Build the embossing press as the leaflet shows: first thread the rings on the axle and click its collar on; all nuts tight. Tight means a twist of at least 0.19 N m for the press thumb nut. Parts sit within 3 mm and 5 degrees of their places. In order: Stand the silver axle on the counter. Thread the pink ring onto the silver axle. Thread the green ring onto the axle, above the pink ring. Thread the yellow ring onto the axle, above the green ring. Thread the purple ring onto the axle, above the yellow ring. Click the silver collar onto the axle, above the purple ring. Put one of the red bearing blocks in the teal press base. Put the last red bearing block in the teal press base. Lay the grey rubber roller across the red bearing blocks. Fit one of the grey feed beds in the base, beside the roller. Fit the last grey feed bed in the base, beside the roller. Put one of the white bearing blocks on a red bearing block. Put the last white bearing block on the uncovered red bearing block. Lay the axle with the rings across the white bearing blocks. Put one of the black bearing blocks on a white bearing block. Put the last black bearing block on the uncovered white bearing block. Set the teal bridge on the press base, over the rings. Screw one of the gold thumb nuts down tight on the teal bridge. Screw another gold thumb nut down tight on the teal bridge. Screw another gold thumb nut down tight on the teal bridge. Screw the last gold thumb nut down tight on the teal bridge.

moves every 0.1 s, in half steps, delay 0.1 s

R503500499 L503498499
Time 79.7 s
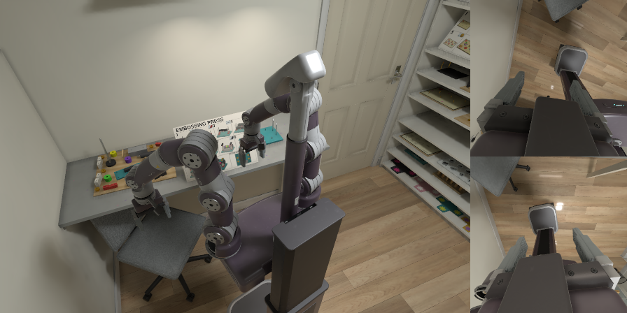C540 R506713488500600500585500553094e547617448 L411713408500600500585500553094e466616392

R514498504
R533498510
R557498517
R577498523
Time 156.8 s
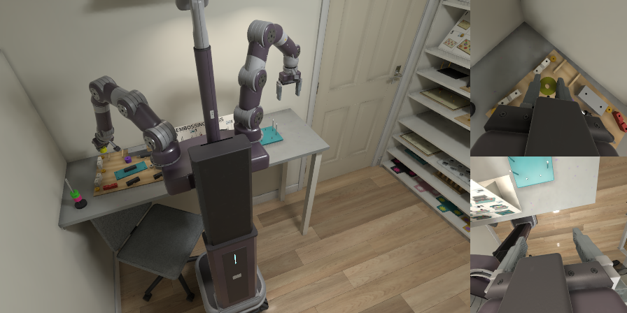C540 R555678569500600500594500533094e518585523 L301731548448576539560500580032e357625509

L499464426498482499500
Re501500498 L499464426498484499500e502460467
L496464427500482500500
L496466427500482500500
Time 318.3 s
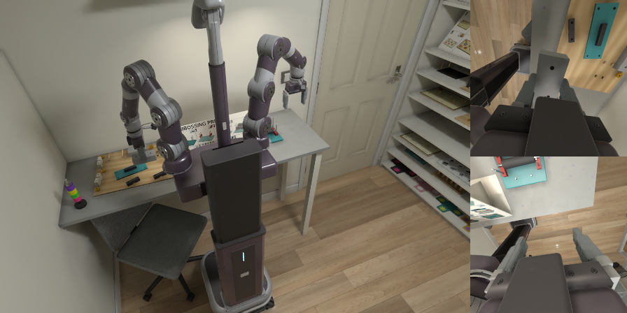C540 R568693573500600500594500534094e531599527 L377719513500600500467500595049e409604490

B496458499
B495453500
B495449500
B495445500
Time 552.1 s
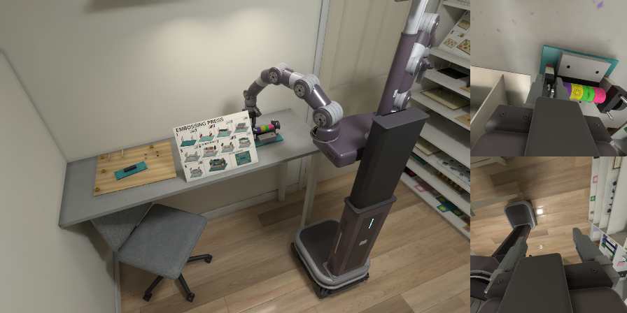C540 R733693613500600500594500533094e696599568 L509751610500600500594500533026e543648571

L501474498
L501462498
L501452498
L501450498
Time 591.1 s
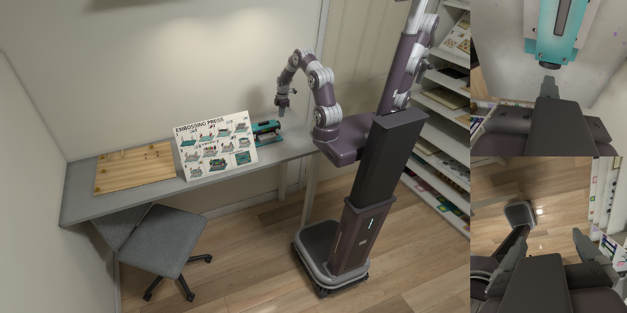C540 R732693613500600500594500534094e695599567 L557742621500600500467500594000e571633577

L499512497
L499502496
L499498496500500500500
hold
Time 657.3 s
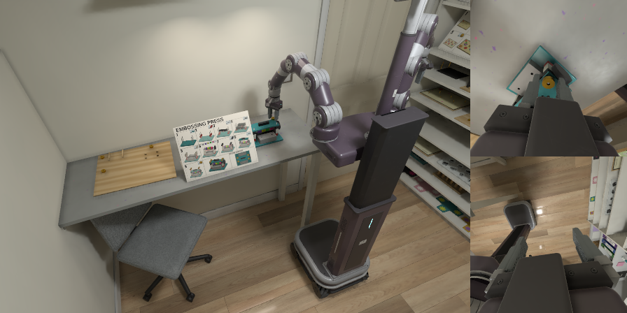C540 R732693614500600500594500534094e694599568 L544745623500600500584500446036e564638578

L499500497500440500500
L501498498500440500500
L501498498501440498500
L501498498501440498500
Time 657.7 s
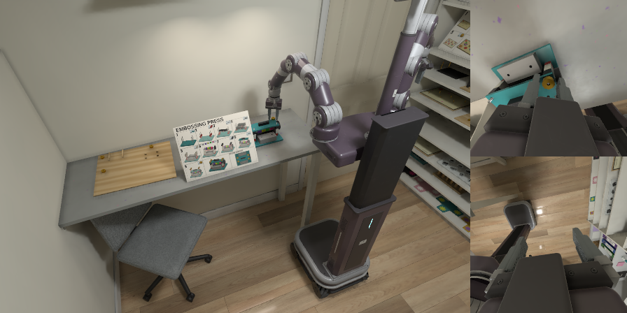C540 R732693614500600500594500534094e694599568 L544746623500600500599500489036e564638579

L499498496500440500500
L499498496500440500500
L501498498500440500500
L501498498500440500500
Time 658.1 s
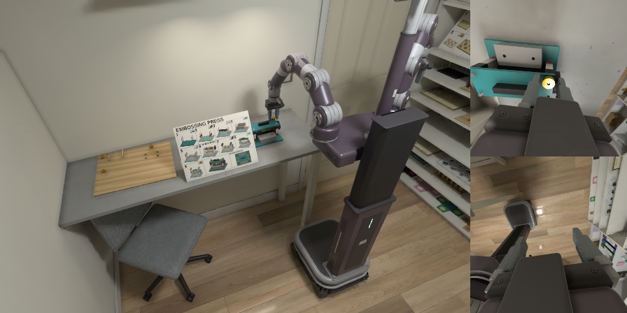C540 R732693614500600500594500534094e694599568 L544745623500600500594500535036e564638579

L501500498500440500500
L499500497500440500500
L499498497500442500500
L499498497500440500500
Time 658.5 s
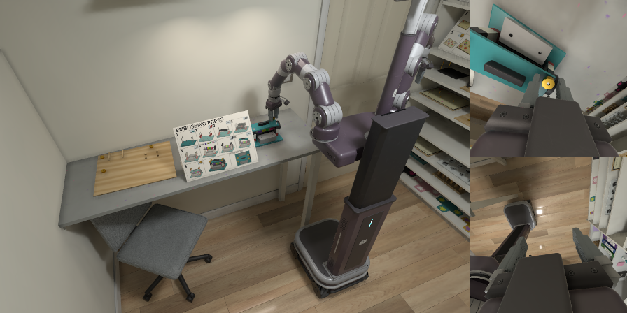C540 R732693614500600500594500534094e694599568 L544746623500600500569500573036e564638579

L499498497500454500500
L501498498501478498500
hold
hold
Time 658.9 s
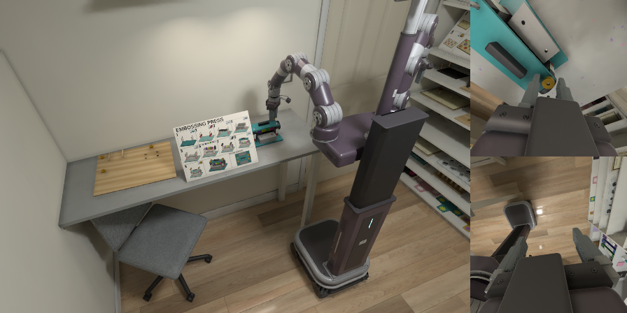C540 R732693614500600500594500534094e694599568 L544745623501600500551500586036e564638579

hold
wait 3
L499498497500500500497
hold
L499500497500500500497
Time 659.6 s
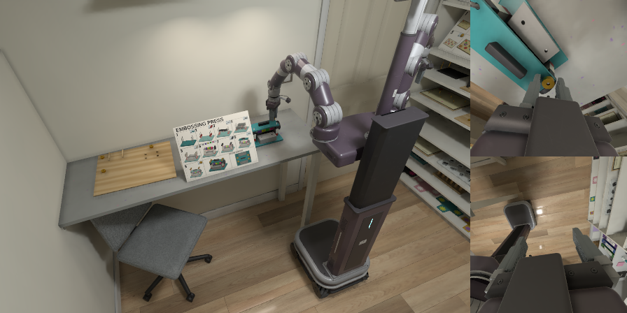C540 R732693614500600500594500534094e694599568 L544745623501600500551500586033e564638579

hold
L499498497500500500497
hold
L501498498502500501497
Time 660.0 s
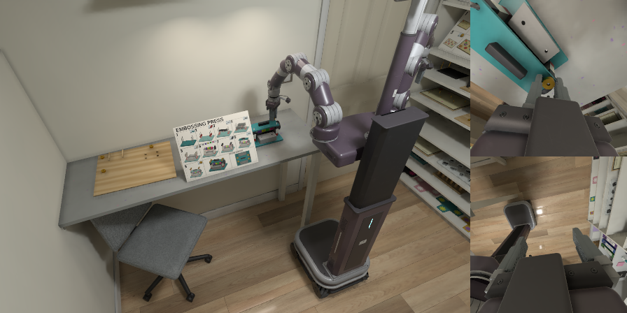C540 R732693614500600500594500534094e694599568 L544746623501600499551500586027e563639579

hold
L501498496500500500497
hold
L499498497500500500497
hold
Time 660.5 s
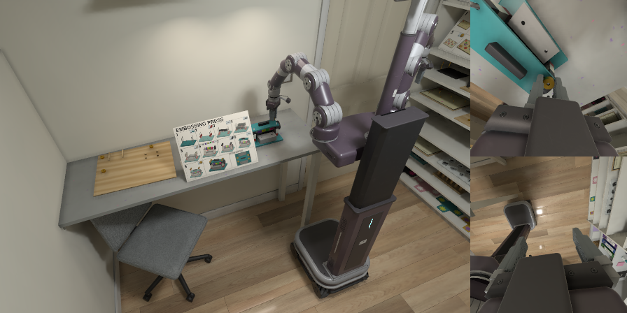C540 R732693614500600500594500534094e694599568 L544746623501600500551500586023e564638578

L499498497500500500497
L499498497500500500497
hold
hold
L499498497500500500497
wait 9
L499498497500518500500
L499498497500550500500
L499498497500572500500
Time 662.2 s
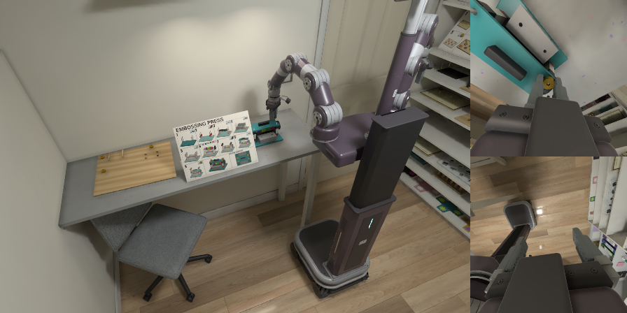C540 R732693614500600500594500534094e694599568 L544746623501600500566500575023e564639579

L499498497500578500500
L499498497500578500500
L499498497500578500500
L499498497502578501500
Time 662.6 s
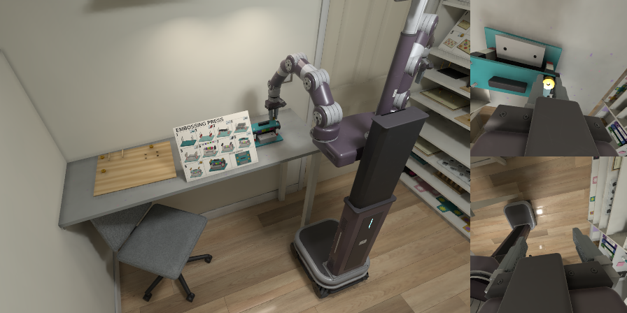C540 R732693614500600500594500534094e694599568 L544746623500600499597500525023e564639579

L499498497502576501500
L499498496500576500500
L499498496500578500500
L501498496500578500500
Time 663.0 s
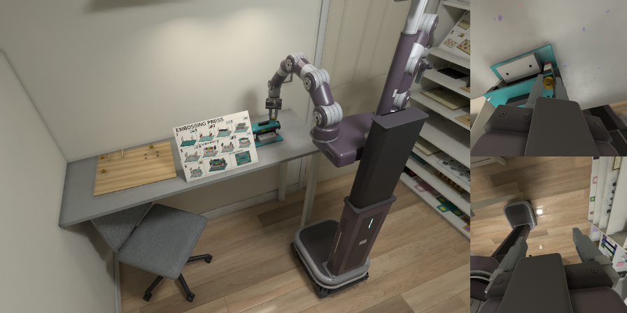C540 R732693614500600500594500534094e694599568 L544746623500600500594500466023e564638578

L501498496500578500500
L501498496500578500500
L499498497500578500500
L499498497500578500500
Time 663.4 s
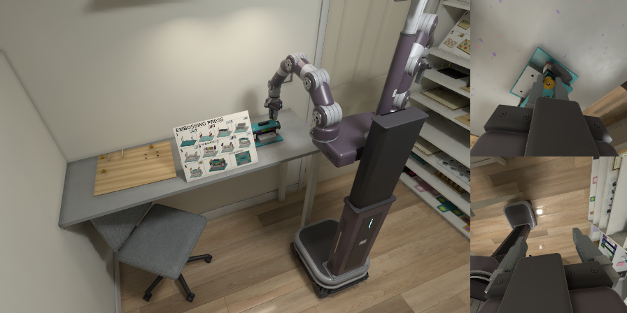C540 R732693614500600500594500534094e694599567 L544746623500600500559500419023e564638578

L499498497502578501500
L501498498502576501500
L501498498500578500500
L501498498500578500500
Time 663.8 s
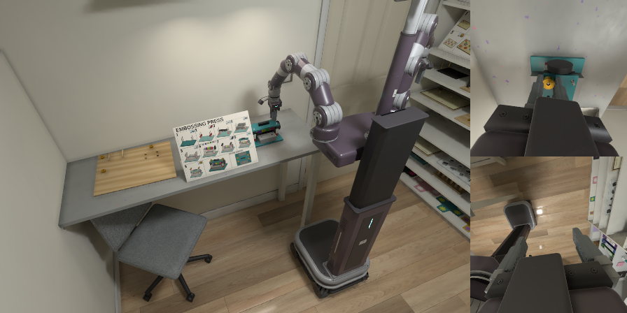C540 R732693614501600500594500534094e694599568 L544746623500600500503500400023e564638578

L501498498502578501500
L499498497502578501500
L499498497500560500500
L501498498500528500500
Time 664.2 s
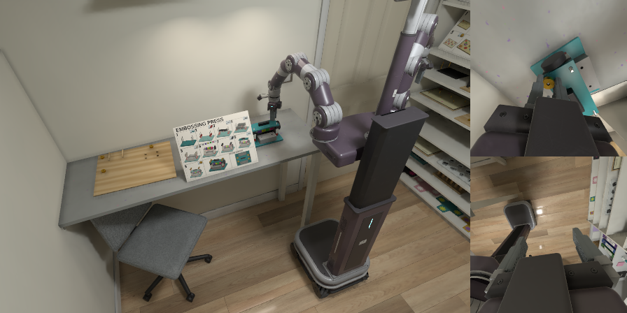C540 R732693614500600500594500534094e694599568 L544746623500600500451500413023e564638578

hold
hold
hold
L501498498500500500513
hold
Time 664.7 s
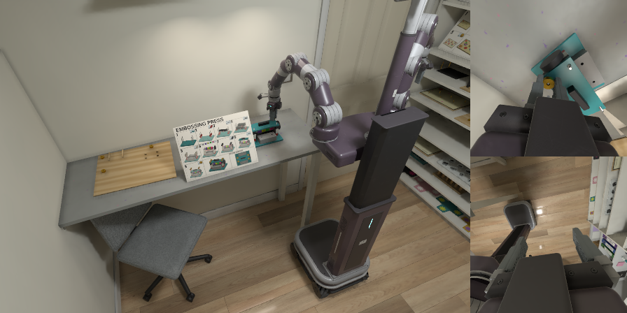C540 R732693613501600500594500534094e694599568 L544746623500600500448500415023e564638578

hold
hold
hold
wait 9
L499498497500486500500
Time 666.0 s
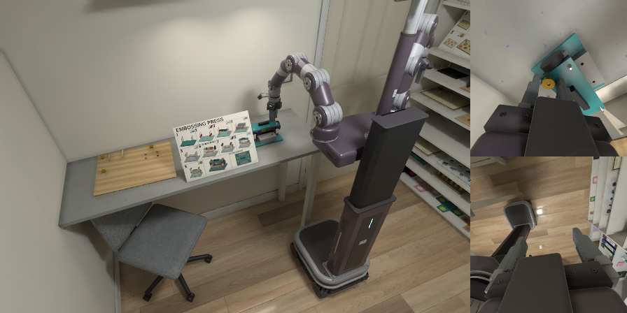C540 R732693614500600500594500534094e694599568 L544746623500600500448500415036e564638578

L499498497500462500500
L499498497500446500500
L499500497500440500500
L499500497500438500500
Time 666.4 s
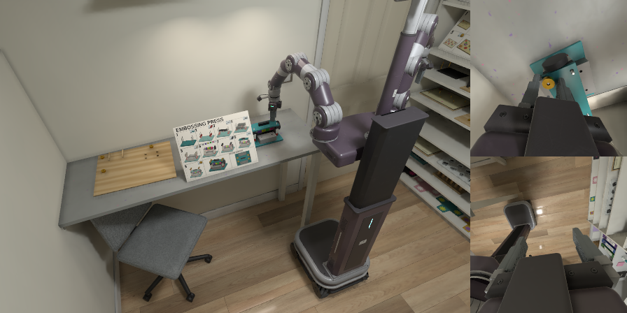C540 R732693614500600500594500534094e694599568 L544746623500600500482500402036e564638578

L501498498500438500500
L501498498500440500500
L499498496500440500500
L499498496500440500500
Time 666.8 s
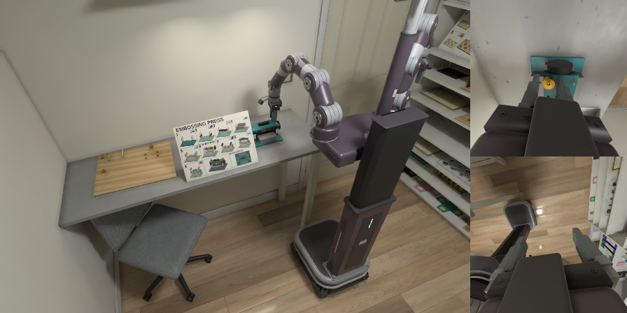C540 R732693614500600500594500534094e694599568 L544746623500600500529500404036e564638578

L499498497500440500500
L499498497500442500500
L501498498500440500500
L501498498500440500500
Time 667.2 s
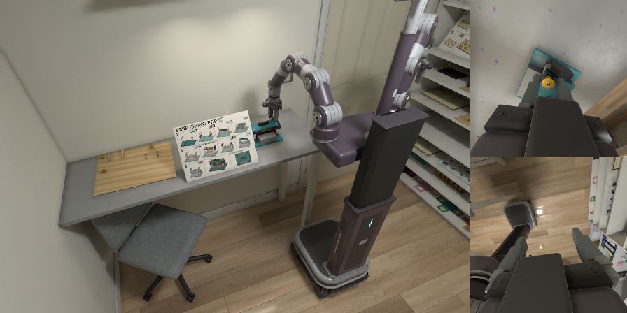C540 R732693614500600500594500534094e694599568 L544746623500600500569500427036e564638578

L499500497500440500500
L499500497500440500500
L499498497500440500500
L501498498500440500500
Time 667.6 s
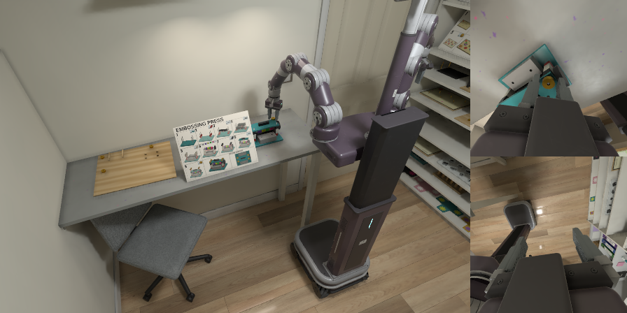C540 R732693614500600500594500534094e694599568 L544746623500600500594500466036e564638578

L500498500501440498500
L499498497501440498500
L499498497500440500500
L501498498500440500500
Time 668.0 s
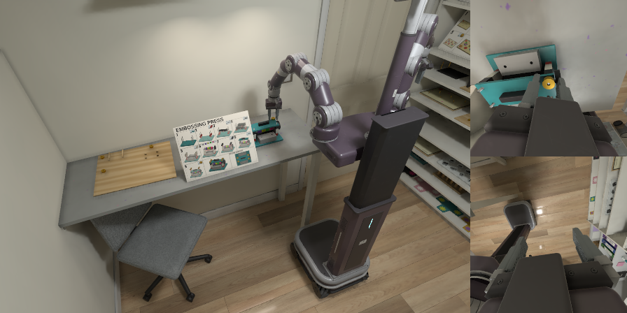C540 R732693614500600500594500534094e694599568 L544746623500600500599500512036e564639578

L501498498500440500500
L499498496500440500500
L499498496500440500500
L501498498500440500500
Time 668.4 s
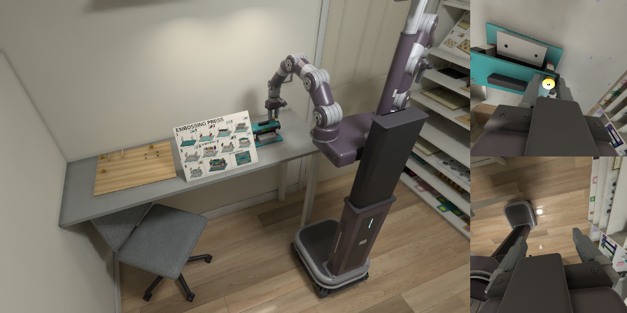C540 R732693614500600500594500534094e694599568 L544746623500600500583500555036e564638578

L501498498500440500500
L501500498500442500500
L499500497500454500500
hold
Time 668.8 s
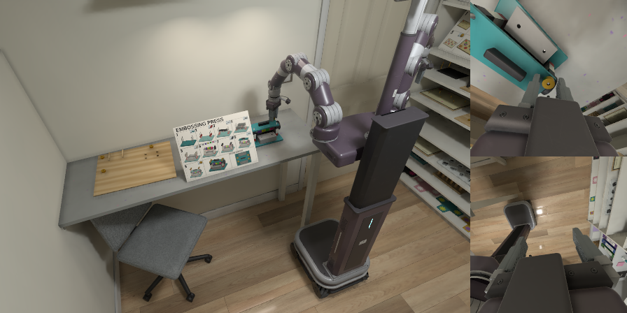C540 R732693614500600500594500534094e694599568 L544746623500600499554500584036e564639579

hold
hold
L501498498
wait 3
L499498497500498500497
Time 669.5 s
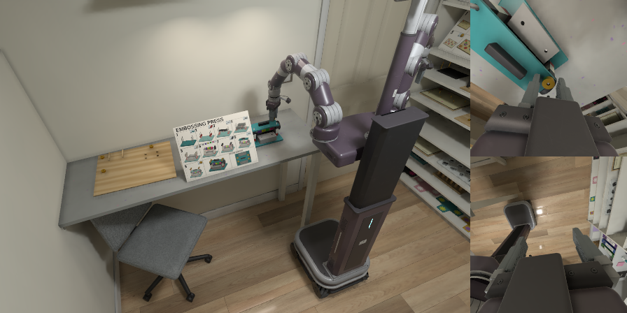C540 R732693614500600500594500534094e694599568 L544746623500600500552500585036e564639579

hold
L501498498500500500497
L501498498501500498497
L499498497503500499497
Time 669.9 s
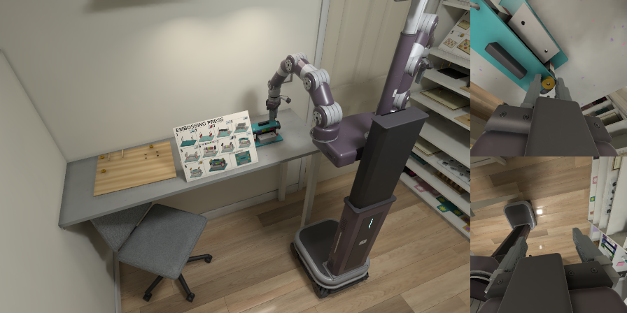C540 R732693614500600500594500534094e694599568 L544746623501600499552500586030e564639579

L499498497502500501497
L499498497500500500497
L501500498500500500497
L501500498500500500497
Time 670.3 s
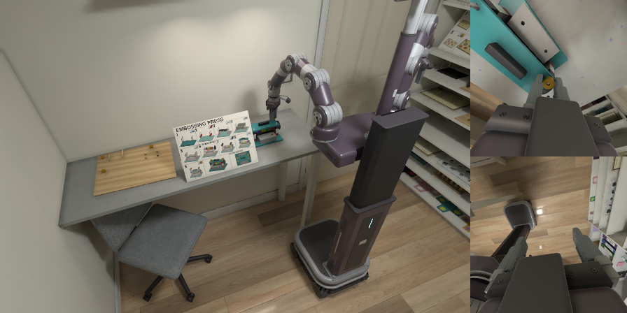C540 R732693614500600500594500534094e694599568 L544746623501600500552500586024e564639578

L499498497500500500497
hold
L501498498500500500497
L501498498500500500497
L501498498500500500497
hold
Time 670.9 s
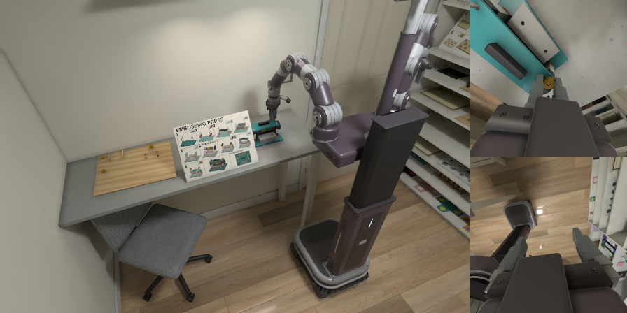C540 R732693613501600500594500534094e694599568 L544746623501600500552500586023e564639579

L499498497500500500497
hold
hold
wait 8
L501498498500518500500
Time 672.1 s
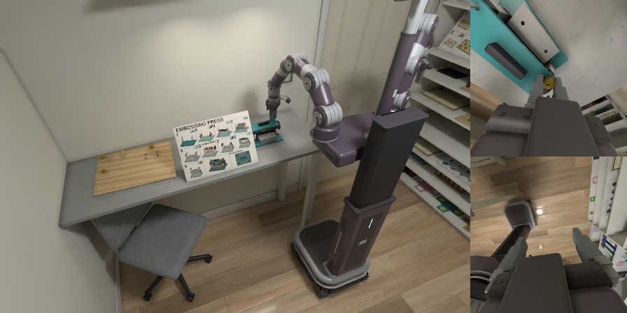C540 R732693614500600500594500534094e694599568 L544746623501600500552500586023e564639579

L501498498500550500500
L501498498500572500500
L501498498500578500500
L501498498500578500500
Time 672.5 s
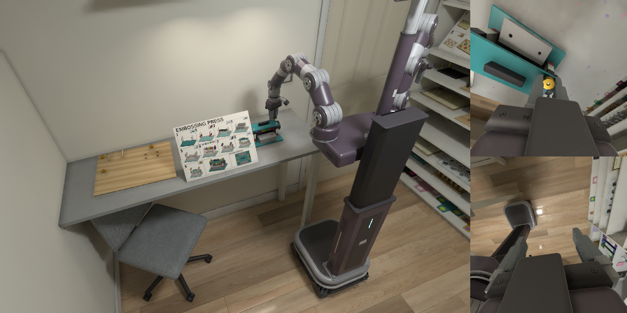C540 R732693614500600500594500534094e694599568 L544746623500600500585500552023e564639579

L501498498502578501500
L501498498502578501500
L501498498500576500500
L501498498500576500500
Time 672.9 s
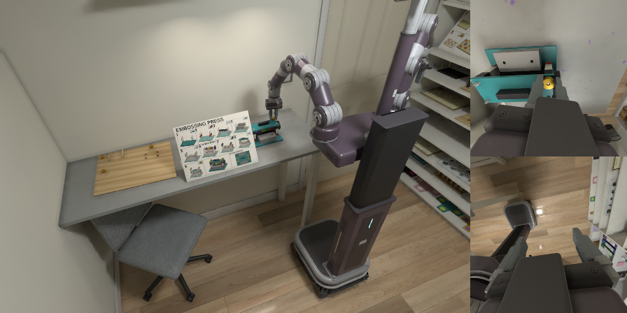C540 R732693613500600500594500534094e694599568 L544746623500600500600500495023e564639579

L501498498500578500500
L501498498500578500500
L501498498500578500500
L501498498502578501500
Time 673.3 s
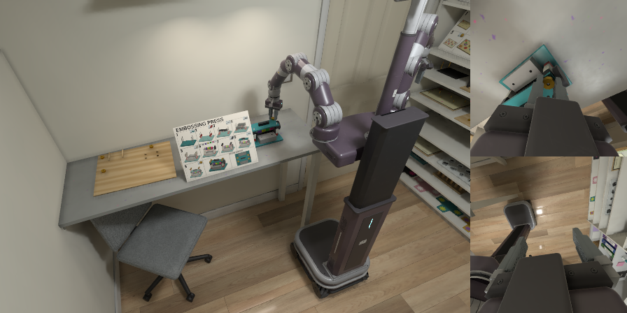C540 R732693613500600500594500534094e694599568 L544746623500600500580500440023e564639579

L499498497502578501500
L499498497500576500500
L501498498500576500500
L501498498500578500500
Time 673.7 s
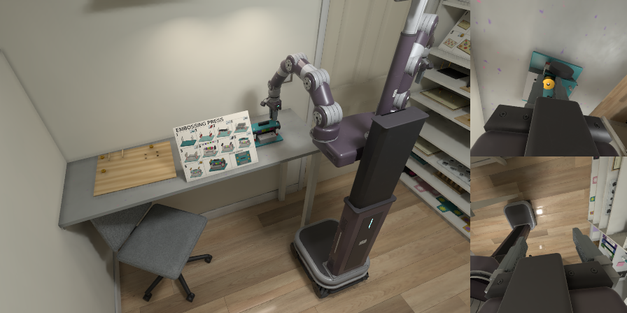C540 R732693614500600500594500534094e694599568 L544746623500600500532500405023e564639578

L499498497502578501500
L499498497502578501500
L499498497500578500500
L501498496500578500500
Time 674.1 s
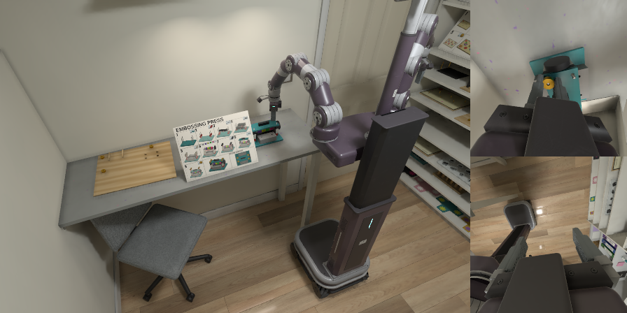C540 R732693614500600500594500534094e694599568 L544746623500600500473500404023e564639578

L501498498502560501500
L501498498500528500500
hold
hold
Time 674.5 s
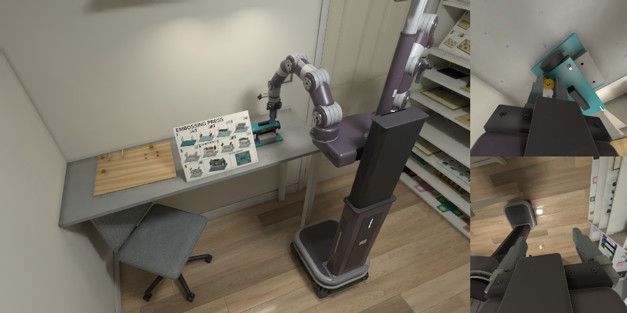C540 R732693613500600500594500534094e694599568 L544746623500600500448500415023e564639578

L501498498500500500513
hold
hold
hold
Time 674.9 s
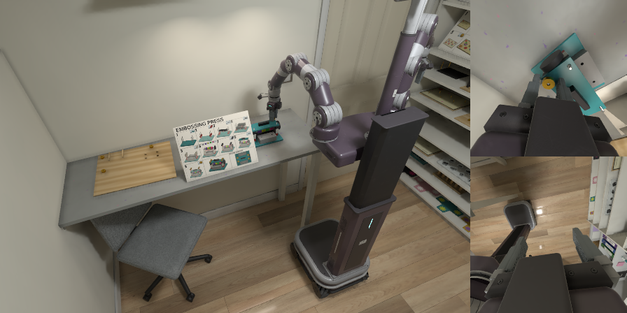C540 R732693614500600500594500534094e694599568 L544746623500600500448500415036e564639578

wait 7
L499498497500486500500
L499498497500462500500
L499498497500444500500
L499500497500440500500
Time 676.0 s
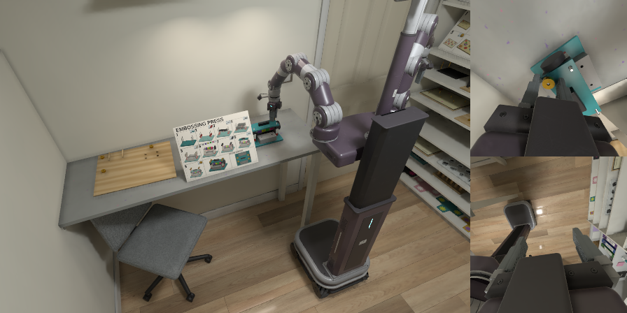C540 R732693614500600500594500534094e694599568 L544746623500600500465500406036e564639578

L499500497500440500500
L499498497500440500500
L501498498500440500500
L501498498500440500500
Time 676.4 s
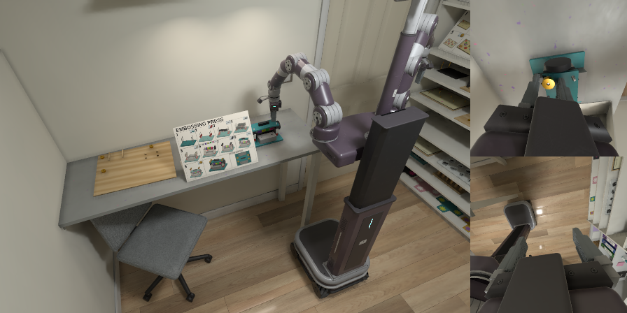C540 R732693614500600500594500534094e694599568 L544746623500600500511500401036e564639578

L501498498500440500500
L499498497500440500500
L499498496500440500500
L499498496500440500500
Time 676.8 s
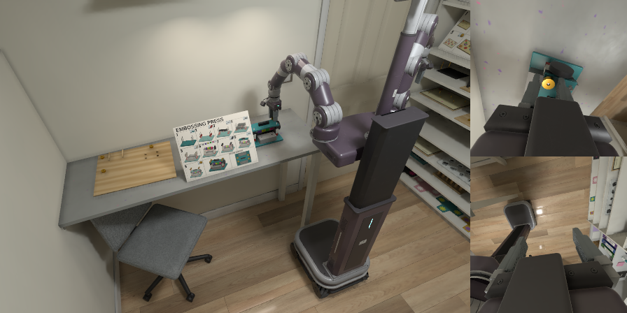C540 R732693614500600500594500534094e694599568 L544746623500600500554500416036e564639578

L501498498500440500500
L501500498500440500500
L501500498500440500500
L499498497501440498500
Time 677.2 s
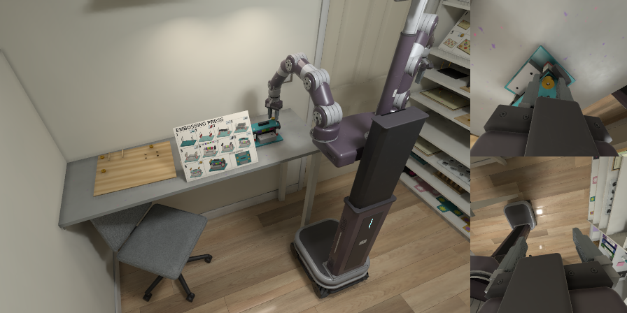C540 R732693614500600500594500534094e694599568 L544746623500600500586500450036e564639578

L499498497501440498500
L499498497500440500500
L499498497500440500500
L499498497500440500500
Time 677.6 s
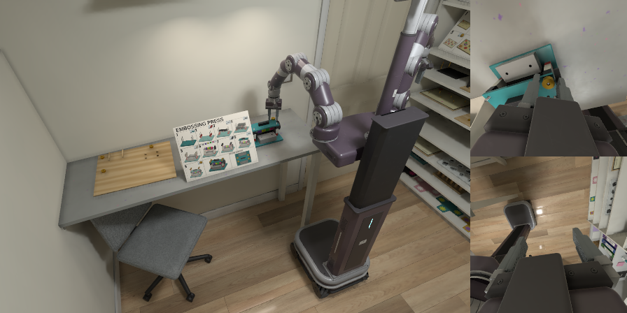C540 R732693614500600500594500534094e694599568 L544746623500600500600500494036e564639578

L499498497500440500500
L501498498500440500500
L501498498500440500500
L501500498500440500500
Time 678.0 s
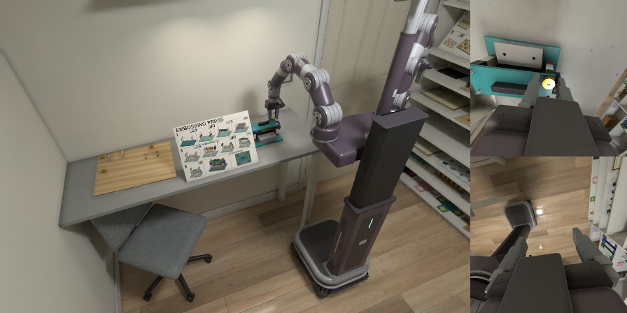C540 R732693614500600500594500534094e694599568 L544746623500600500592500539036e564638578

L501500498500440500500
L501498498500440500500
L499498497501440498500
L499498497501454498500
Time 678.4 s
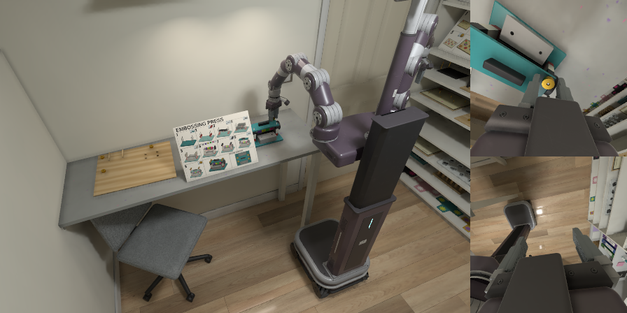C540 R732693614500600500594500534094e694599568 L544746623500600500565500576036e564639578

L499498497500480500500
hold
L501498498500500500500
hold
hold
